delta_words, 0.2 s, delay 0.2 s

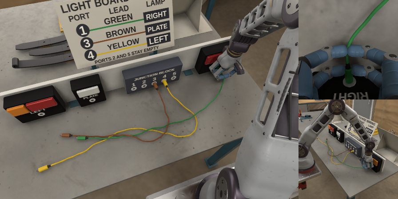R 343 706 558, -1 100 3, -95 0 -30, 0, tips 19 -8 130, 18 6 130, -18 12 129, -18 -12 129. Base. Camera 739, 2 86 51, 100 -2 0

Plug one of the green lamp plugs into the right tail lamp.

R left 3 up 1 away 9 tipaway 0t500514490i500477483m500479486r500522486 B500500500
